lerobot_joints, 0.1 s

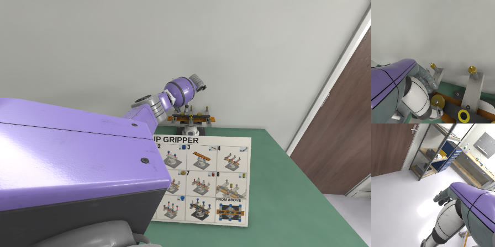R joints 45 110 21 99 103 -92 23, 381 -438 475, 0 0 -100, 98 -18 0, 96, tips 15 -12 123, 21 106 124, 4 106 125, -13 107 122. L joints 89 69 -46 53 32 -96 83, 423 714 176, -1 3 -100, 34 -94 -3, 37, tips 13 -18 125, 24 -70 125, 6 -71 125, -10 -40 66. Torso joints 432. Base. Head 63 32. Camera 127 80 517, 39 76 -52, 89 -45 0
{"right_j1.pos": 45.4, "right_j2.pos": 109.9, "right_j3.pos": 20.8, "right_j4.pos": 98.6, "right_j5.pos": 103.2, "right_j6.pos": -91.5, "right_j7.pos": 23.1, "right_grip.pos": 100, "right_thumb_x.pos": 15.0, "right_thumb_y.pos": -12.0, "right_thumb_z.pos": 123.1, "right_index_x.pos": 21.1, "right_index_y.pos": 105.7, "right_index_z.pos": 124.2, "right_middle_x.pos": 4.0, "right_middle_y.pos": 106.2, "right_middle_z.pos": 125.3, "right_ring_x.pos": -12.5, "right_ring_y.pos": 106.7, "right_ring_z.pos": 121.6, "left_j1.pos": 88.5, "left_j2.pos": 69.1, "left_j3.pos": -45.7, "left_j4.pos": 53.0, "left_j5.pos": 32.2, "left_j6.pos": -96.0, "left_j7.pos": 83.5, "left_grip.pos": 39, "left_thumb_x.pos": 12.7, "left_thumb_y.pos": -18.5, "left_thumb_z.pos": 124.8, "left_index_x.pos": 23.8, "left_index_y.pos": -70.5, "left_index_z.pos": 125.5, "left_middle_x.pos": 6.1, "left_middle_y.pos": -70.7, "left_middle_z.pos": 125.1, "left_ring_x.pos": -9.8, "left_ring_y.pos": -40.1, "left_ring_z.pos": 66.1, "t1.pos": 431.8, "forward.pos": 0.0, "left.pos": 0.0, "turn_left.pos": 0.0, "pan.pos": 63.1, "tilt.pos": 31.5}

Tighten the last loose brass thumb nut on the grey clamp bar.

{"right_j1.pos": 45.4, "right_j2.pos": 109.9, "right_j3.pos": 20.9, "right_j4.pos": 98.6, "right_j5.pos": 103.3, "right_j6.pos": -91.5, "right_j7.pos": 23.1, "right_grip.pos": 100, "right_thumb_x.pos": 14.9, "right_thumb_y.pos": -11.9, "right_thumb_z.pos": 123.1, "right_index_x.pos": 21.1, "right_index_y.pos": 105.6, "right_index_z.pos": 124.2, "right_middle_x.pos": 3.9, "right_middle_y.pos": 106.2, "right_middle_z.pos": 125.3, "right_ring_x.pos": -12.6, "right_ring_y.pos": 106.7, "right_ring_z.pos": 121.6, "left_j1.pos": 89.4, "left_j2.pos": 69.8, "left_j3.pos": -48.6, "left_j4.pos": 54.1, "left_j5.pos": 34.2, "left_j6.pos": -96.0, "left_j7.pos": 85.0, "left_grip.pos": 34, "left_thumb_x.pos": 14.7, "left_thumb_y.pos": -23.5, "left_thumb_z.pos": 123.8, "left_index_x.pos": 23.8, "left_index_y.pos": -70.5, "left_index_z.pos": 125.4, "left_middle_x.pos": 6.0, "left_middle_y.pos": -70.0, "left_middle_z.pos": 125.1, "left_ring_x.pos": -9.8, "left_ring_y.pos": -40.1, "left_ring_z.pos": 66.2, "t1.pos": 431.7, "forward.pos": -0.1, "left.pos": 0.1, "turn_left.pos": 0.0, "pan.pos": 63.0, "tilt.pos": 31.5}
